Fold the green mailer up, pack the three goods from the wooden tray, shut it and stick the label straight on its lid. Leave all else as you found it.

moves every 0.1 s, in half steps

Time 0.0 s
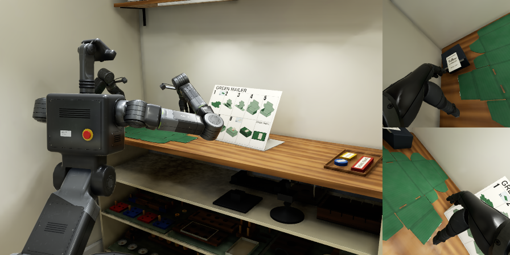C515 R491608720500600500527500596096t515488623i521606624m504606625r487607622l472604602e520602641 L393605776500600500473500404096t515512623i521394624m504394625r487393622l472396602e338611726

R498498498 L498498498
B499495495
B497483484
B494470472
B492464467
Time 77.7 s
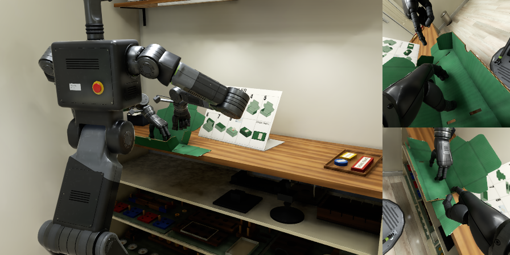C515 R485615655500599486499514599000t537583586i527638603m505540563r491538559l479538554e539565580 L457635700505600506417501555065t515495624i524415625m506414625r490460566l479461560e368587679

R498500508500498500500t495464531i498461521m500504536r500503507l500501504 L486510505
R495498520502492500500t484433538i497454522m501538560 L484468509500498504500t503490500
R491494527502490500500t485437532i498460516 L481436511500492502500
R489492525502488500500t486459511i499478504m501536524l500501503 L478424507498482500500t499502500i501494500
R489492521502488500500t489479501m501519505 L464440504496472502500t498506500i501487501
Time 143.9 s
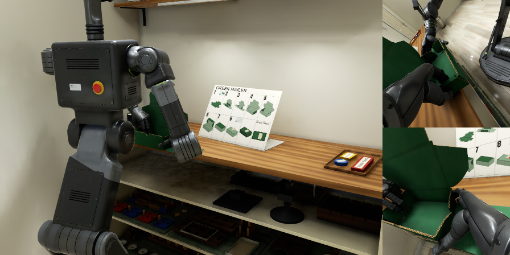C515 R471631683437559550562500578096t513471613i520625611m504622613r487620613l472616593e496600562 L433627712505600507422500562015t515469624i523439625m506440625r490459559l479460553e358530706

R498498498t503499499i501500500 Lt499501500r499499501l500500501
Rt502501500 Li501499500m500499500r500500502l500500502
Rt501500500m500502499r500501500l500501499 L498498498r500501503l500501503
Rt500504503i500497502m500501500l499500500 Lt500498500i500499501r500501503
Lr500500503l500501502
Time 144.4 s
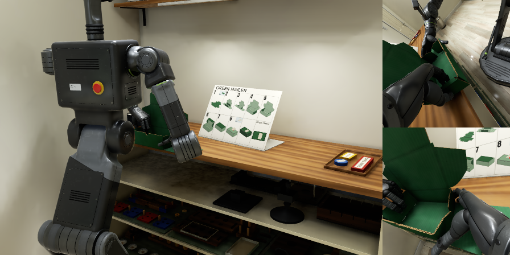C515 R471631683437559550562500578096t515470612i521625611m504624613r487621613l472617592e496600562 L433627711505600507422500562020t515472624i524437625m506438625r490459562l478460556e357530706

hold
Rt500502501m500499501r500499501l500500501 Lt500498499r500500502l501500502
Rt500502501i501498501m500498501r500498501l501499501
Ri501497502m500498502l501498502
Rr500498501 Lt500498500
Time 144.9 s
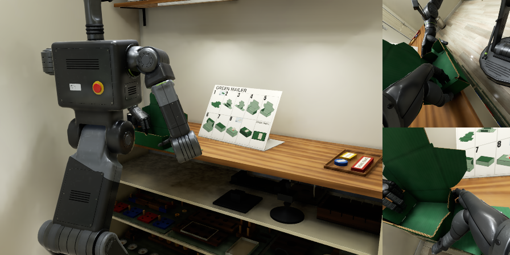C515 R471631683437559550562500578096t514474615i521623612m504622615r487619614l472615594e496600562 L433627711505600507422500562021t515473624i523436626m506438625r490460564l479461558e357530706

Rt500499500 Lt501489498i500504499m500503499
Rr500498501l500499501 L498498500t502477493i499510497m500509497r500500498l500500498
Ri500499501 L496500500t504466486i498516494m500514493r500500497
Rt501500500 L496500500t503469486i498514494m499514493l500500497
Rt502499499 L498500498500498500500t503473488i498511496m499512495r500500497
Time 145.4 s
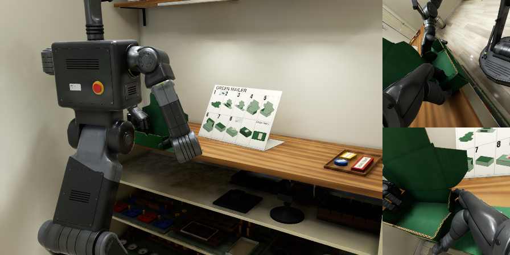C515 R472631683437559550562500578096t513473614i520623613m504621615r487617615l472614595e496600561 L432628712505600507422500562004t516463622i523444623m506444623r490459562l479461556e357530706

L496500498l501499498
L496500498r500500497l501499498
L496500500t503473487m500512493l500499498
Lr500499497l500500498
Ri500499501m500501500 L498500500
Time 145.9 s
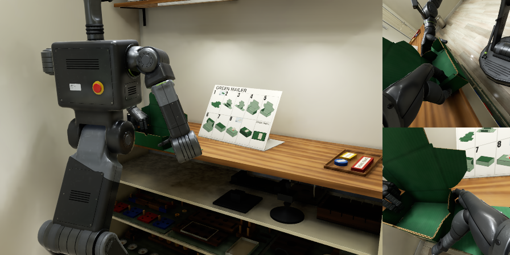C515 R471631683437559550562500578096t514472614i521623613m504621615r487617615l472614595e496600561 L431628712505600507421500562003t516462623i522444624m508444623r490459558l479460552e356530706

Lm498512494l500499498
hold
Ri500499500 Lt502474487r499499499
L498500500498500498500t502476489i499510496m498511494
R500500500 L496508500494500492500t501480491i499508497m498509495r499499499
L494514500491498488500t501483493i500506497m498508496r500499499
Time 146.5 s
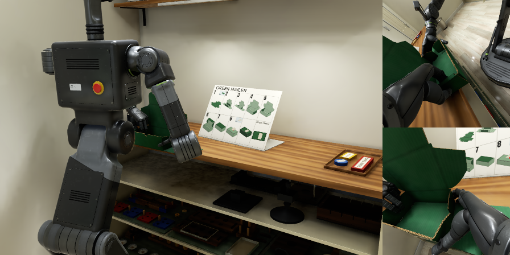C515 R471631683437559550562500578096t514472614i521623613m504622615r487617615l472614595e496600562 L431628712509600504421504562004t515462622i523444624m506444623r490458556l478459551e355532706

L494518500491500488500t500485494i499505498m499507497
R500498502 L494524500494500492500t500487495
L494528498496500496500t500488496i499504499m500506498
L494534498t502488496m500505498
L492538498496500500500
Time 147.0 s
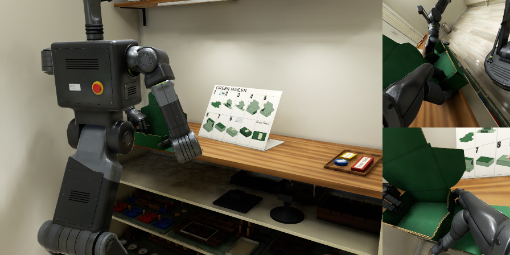C515 R471631683437559550562500578096t515472614i521623613m504622615r487617615l472614595e496600562 L431629712515599502422511561005t515464623i523444624m507444623r490456555l478459551e352537705

R500502504 L490540499
L490540499494500500500t502487496m499504499
R500502504500500502500t500497499i500501500m500502498r500508495l499503497 Li500503499
Rt500497498i500501499r500509494l499504496 L490538499
R500500504498500500500r500508494l499505496 L500502504500500500500t501487496
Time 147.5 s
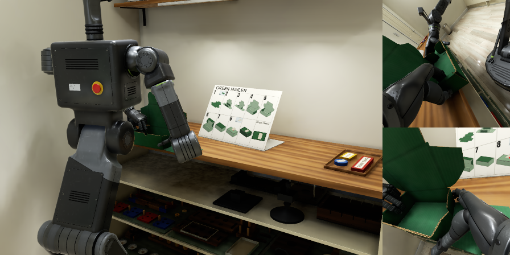C515 R471631683437559551562500578096t515469612i521624612m504624614r488625610l472617592e496600562 L431630712517599502422512562005t515464623i523444624m506444624r490456555l478459551e351538705

R500500504498500498500r500502498l498506494
R500498504l499505495 Lt501488496m500504498
Rl499502498 Lt501487495i499506498m500507497
Ri500500501
Rt501501501l500499502 L498510498496498502500
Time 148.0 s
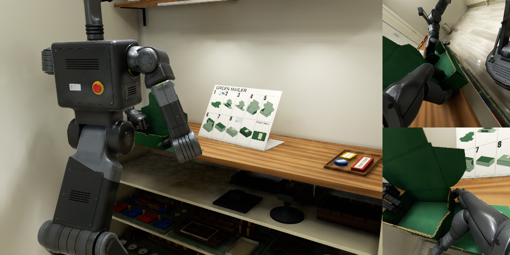C515 R471631683437559550562500578096t515469611i521625612m504624614r488625609l470622588e496600562 L431629713517599502422512562005t515464623i523444624m506444624r490457555l478459551e351538705

R500498502500500502500i501499501 L492526494494498504500
L488536493492498506500
L488538493
R500500502500500500500
Ri499498501 L488538493494500504500
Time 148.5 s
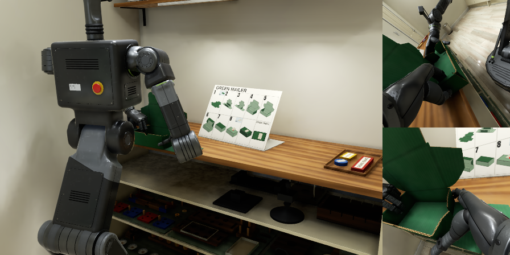C515 R472631683437559550562500578096t515470612i522625612m504624614r488625609l470621589e496600562 L431630713517599501422512561005t515465623i523445624m506445624r490457554l478459550e351538705

R498500504
Rt500498498i499500499m500502498r500501499l500501499
R502500504t500494494i499505495m500506495r500505495l499505495 L490532495494498506500
R506500506500498500500i500506494m500506495 L490524497
R508500508500496500500 L492516498496498506500
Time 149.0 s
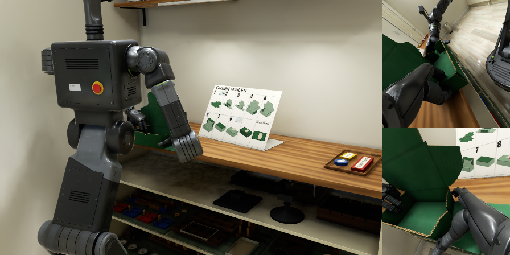C515 R472631683436559550562500579096t515465607i521629607m504630609r487630605l470624585e497600562 L431630713516599501421512560005t515464623i523444624m506444624r490457554l478459550e351538705

R508500506500496500500i500502499 L494510500496498506500
R523496489500496498500 L494508500
R542494468498498498500 Lt502486496m499505498
R556494455496500496500
R558494455
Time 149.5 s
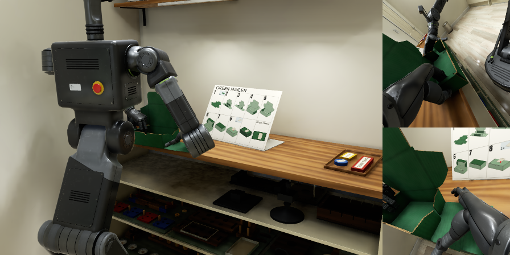C515 R480630678436560548560500580096t515464607i521630607m504631608r487630604l470624585e506594558 L431629713514599501420511560005t515464623i523444624m506444624r490457554l478459550e351537705

R540496470498500498500 Lm500506497
R519498487
hold
hold
hold
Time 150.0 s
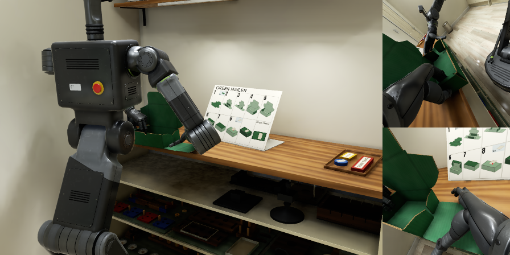C515 R485630674437561548560500580096t515464607i521630607m504631608r487630604l470624585e511589555 L431629713514599501420511559005t515463623i523444624m506444624r490457555l478459551e351537705

hold
hold
R498500504
hold
hold
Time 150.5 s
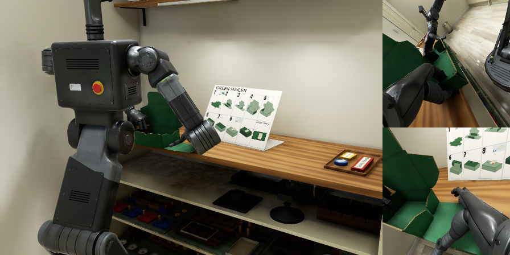C515 R485630675437561548560500580096t515464607i521630607m504631608r487630604l470624585e511590556 L431629713514599501420511559005t515464623i523444624m506444624r490457555l478459551e351537705

hold
R519486483498498496500 L498504498498500504500t501492497i500503499m500504498
R536472464496496492500 L498500498t500499500i500501500m500501500
R536462454493490490500 L500496496500500504500t500501500i500499500m500499500
R519462453493482490500 L500492496500500504500t500501500i500498500m500498500
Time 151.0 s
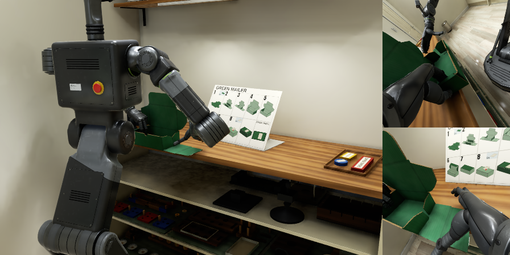C515 R491625668438566543556500583096t515464607i521630607m504631608r487630604l470624585e518582551 L431629713512599501420509559008t514466624i523443624m506442625r490457555l478459551e352536705

R507460454493478490500 L502488498502500504500t500501500i500498500m500498500
R502462456493478490500 L502486500t500502500i500497500m500498500
R500474472496484494500 Lt500508500i500492500m500492500r500501502l500501501
R499488488 Lt501513501i500486501m500486501r500502506l500501503
Lt501513501i500487501m500486501r500501504l501502506
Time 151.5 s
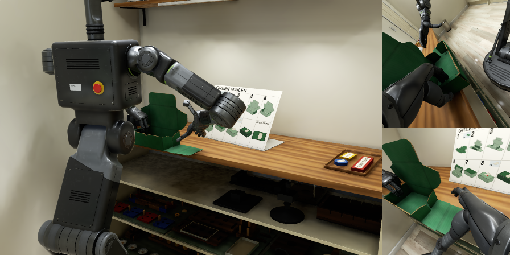C515 R492619660437571532545500589096t515464607i521630607m504631608r487630604l470624585e531565550 L431627712511599502420508560029t515475624i523431625m506431625r490459559l478460553e352534705

Lr500503504l501501505
Lt500504500i500496500r500501505
Ll500500502
Ll500500502
Lr500500502
Ll500500502
hold
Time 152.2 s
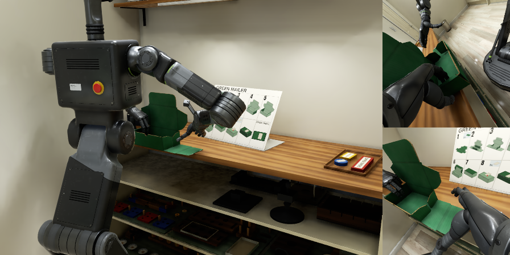C515 R492619660437571532545500589096t515464607i521630607m504631608r487630604l470624585e532565550 L431627713511599502420508560041t515481625i523425625m506425626r490460566l478461559e352534705

hold
Ri500499501
Rt500504504i501494506m500496503r500491505l499500500
Rt501512511i502488511m501489510r499458511l501480516
Rt499519514i502478515m502481514r501420489l505442518
Rt499518511i502483511m502481513r502424465l509421489
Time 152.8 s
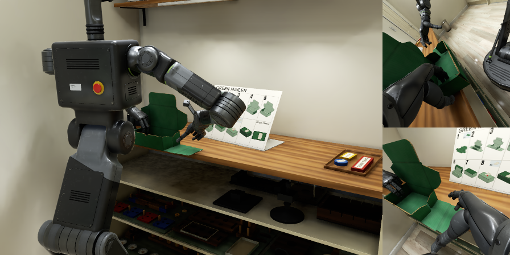C515 R492619660437571532545500589096t515478619i523614620m506617620r487566607l473583608e532565550 L431627712511599502420508560041t515481625i523425625m506425626r490460566l478461560e352534705

Rt501513506i501488506m501486508r503455456l507438457
Rt500507503l504474459
Rr501498490l500498481
Rl501500497
Rr500500498l501500498
R496498496502498498500r500500496l501500497 L498496498
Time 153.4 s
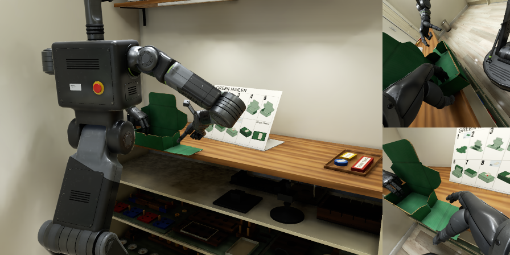C515 R492619660437571532545500589096t515488623i524606624m506606625r490540570l479539563e532565550 L431627712511599502420508560041t515481625i523425625m506425626r490460566l478461560e352534705

R485500483503494486500r500500498l500500498 L498490498502500502500
R474502467503490476500r500500498l500500498 L498482498502500504500
R470504458504486470500 L498478496502500504500
R470504456506486468500 L498476496
R472504455506484466500 L498478496502500502500
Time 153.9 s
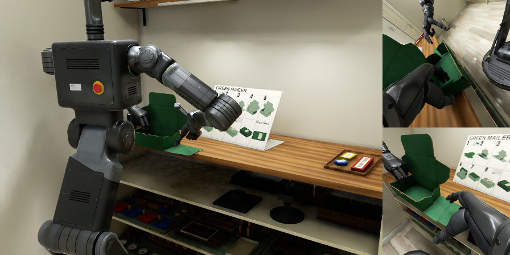C515 R487620652449581530536489593096t515488623i524606624m506606625r490540566l479539560e527566543 L431624712509600503420505560041t515481625i523425625m506425626r490460566l478461560e352529706

R472504457504486468500 L496478498502500504500
R472504457504484468500 L498478498502500504500
R470506458504484468500 L498480498502500504500
R474506457504486466500e470496464 L498480498502502504500
R476506459504486470500e468496464 L498480496
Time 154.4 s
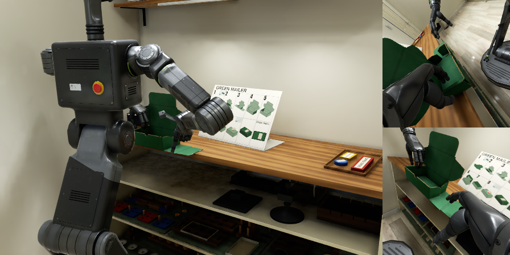C515 R481622641471591528518477595096t515488623i524606624m506606625r490540566l479539559e519566534 L430619712505600505420501560041t515481625i523425625m506425626r490460566l478461560e353524706

R485504473503490480500e479496477 L498486498
Re491498490
hold
hold
hold
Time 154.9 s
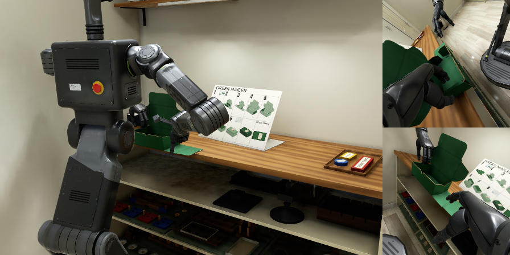C515 R480623638478593528512474596096t515488623i524606624m506606625r490540566l479539559e516566530 L430617711505600505420501560041t515481625i523425625m506425626r490460566l478461560e353522706

hold
R482512497507504488500 L529494484502498500500t500503500i500498500m500498500
R466526492513508475500 L558490469502496500500t500508500i500492500m500492500
R455532488516512469500 L570496460504496498500t500510500i500490500m500490500
R459532490518512471500 L560510465502496498500
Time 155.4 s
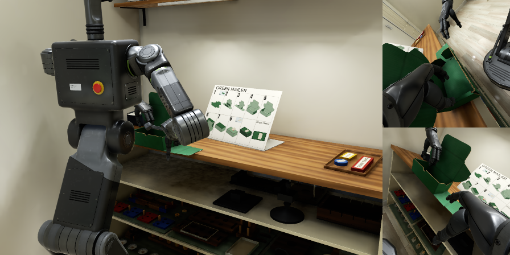C515 R475627637491593536513466593096t515488623i524606624m506606625r490540566l479539559e497574524 L439616707505600507419500559055t515488625i523418625m506418626r490460566l478461560e360520706

R466542496523510475500 L543534474502496498500
R474554503525506481500 L527556485
R482566509529502486500 L512568493
R489576515534500492500 L504566500
R493578518534500496500 L500552502
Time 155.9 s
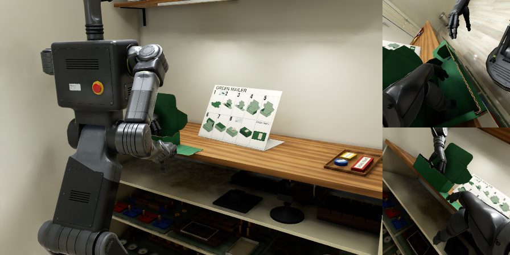C515 R470642638508582557510443582096t515488623i524606624m506606625r490540566l479539559e453581524 L446629702506600507418500557062t515492625i523415625m506415625r490460566l478461560e368530706

R497572524534500496500e426548578 L498538504
R508554532528500496500e480548565 L500528504
R518536541520500497500e517546551 L502522502
R531522546512500499500e542540538 L502520502
R535514546506500500500e546534530 L500526502
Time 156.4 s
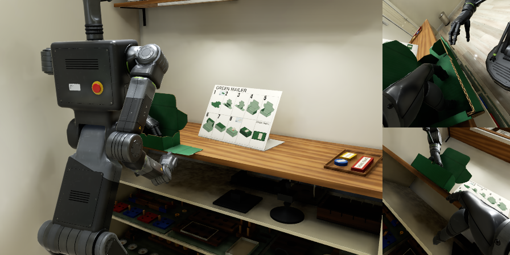C515 R472654647510568573508426567096t515488623i524606624m506606625r490540566l479539559e447592540 L446635703506600507418501557063t515493624i524416625m506415625r490460566l478461560e369535706

R526506533e531520518 L500528502
R511502515500500500500 Li500497501
Lt500497500
Lt499496500i500496501
Li500495501
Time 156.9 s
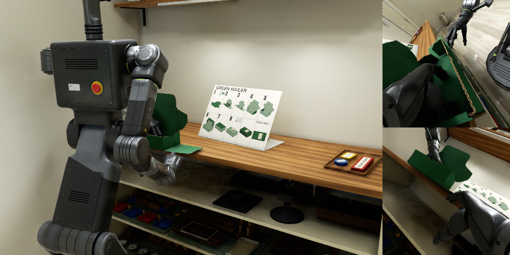C515 R475655651510567574508426566096t515488623i524606624m506606626r490540566l479539559e451595542 L446635703507600507418501557063t516494624i524417625m506415625r490460566l478461560e369536706

Lt499495500
R502500504 Li499494501
R504500506m500501499
Lt498495501
Rm500502499 Lt498495501i499494501
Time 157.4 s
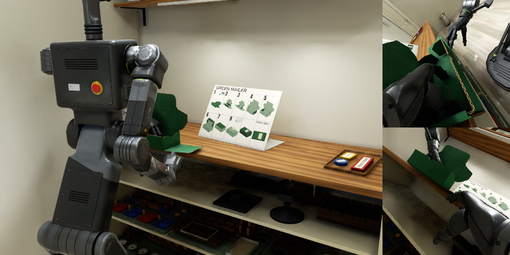C515 R475655651510567574508425566096t515488623i524606624m506605625r490540566l479539559e451595542 L446635703507600507418502557063t515493624i524416626m506415625r490460566l478461560e369536706

Lt498494501i499493500
Rm500502500
Lt498494500
R506490504 Li499493500
R512468503 Li499492500
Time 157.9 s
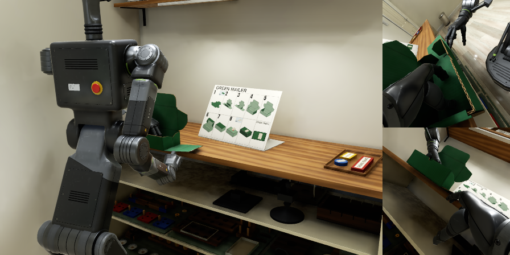C515 R475654652510567574508425566096t515488623i524606624m507606625r490540566l479539559e452595542 L446635703506600507418501557062t515492625i524416626m506415625r490460566l478461560e369536706

R516448503494496504500m499501500
R514434501487490511500
R512430505481482515500
R511430515477478515500m499503499 Lt498495499i501494499
R513434525475476513500
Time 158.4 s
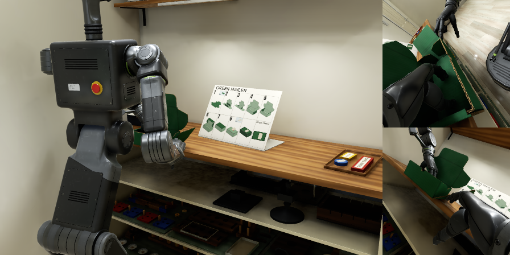C515 R478638653494577564505437577096t515488623i524605624m506607625r490540566l479539559e475590532 L446635703506600507418501557062t515492624i523414625m506415625r490460566l478461560e369536706

R514440533476476509500 Lt498496500
R512454527480482505500m501499500 Lt498495500
R507476516490490503500
Ri501503499
Li500493501
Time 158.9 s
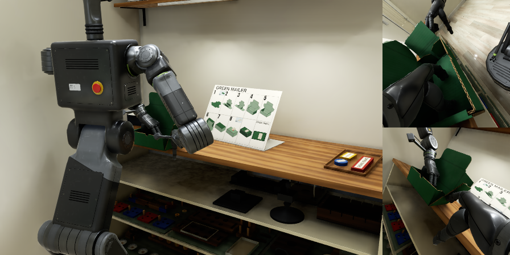C515 R479630656485583554499445584096t515488623i523604624m506607625r490540566l479539559e505583538 L446635703506600507418501557063t516492624i524414624m506415625r490460566l478461560e369536706

R500500502500500500500
Ri501503499 Lt497494501
R505488516498492498500t500505501i501491501m500493500
R512464535496480494500t500511501i501485501m500488500
R517446549494470492500t500511501i501486501m500487500
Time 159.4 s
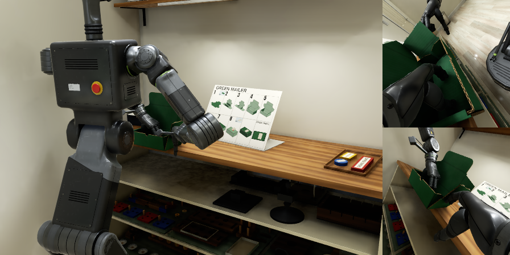C515 R480626660483584551490447584084t515496624i524592626m506598625r490540566l479539559e513581543 L446635703506600507418501557062t515492625i523414625m506415625r490460566l478461560e369536706

R517442551494466492500t500512500i500489500m500487500 Li501494500
R510450544495466490500t500512500i500495500m500488500
R502460532497466490500t500504500i500499500m500498500 Li501493500
R493468524500466492500t501516500i500493500m500493500r500501498l500500498
R493474522502470494500t502526497i499487499m500488498r500500497
